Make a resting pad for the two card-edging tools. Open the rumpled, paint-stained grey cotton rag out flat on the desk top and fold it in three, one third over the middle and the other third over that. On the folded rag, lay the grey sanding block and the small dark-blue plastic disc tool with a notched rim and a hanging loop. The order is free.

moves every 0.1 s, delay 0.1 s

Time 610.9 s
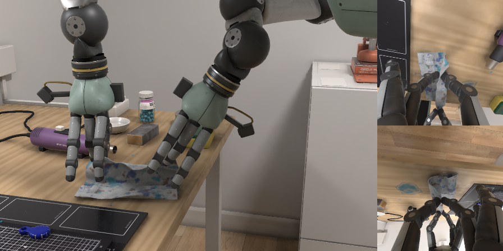C518 R491576439444583503495500400000t500493646i523577646m500509648r477578646e570512502 L460576442505600502513498599000t500509647i523413641m500493649r477422645e448474374

R502502493500499502500 L501501492501499499500
R501502493500499502500 L501501492501499499500
R501503492500499502500 L501502492502499499500
R501503493 L501502493
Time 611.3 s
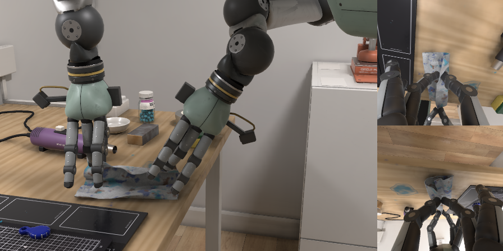C518 R491577436442582502496500400000t500493646i523577646m500509648r477578646e570513501 L459577439506600504511496599000t500509647i523413641m500493649r477422645e449475369

R501503493500500502500 L501502493501499500500
R501503494 L501502494501499499500
R501503495500499501500 L501503494
R501503495500499501500 L501503495
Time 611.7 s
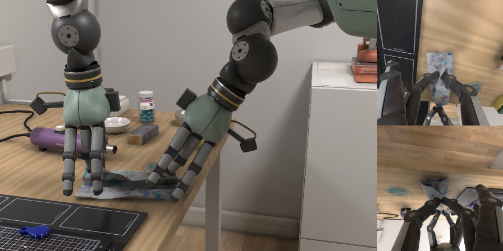C518 R491579433441581502497500400000t500493646i523577646m500509648r477578646e570514500 L459579436508600506510494599000t500509647i523413641m500493649r477422645e450476366

R501503496 L501503496501499500500
R501503496500500501500 L501502496
R501503496e502504497 L501502495
R501503496500499501500e504507497 L501502496
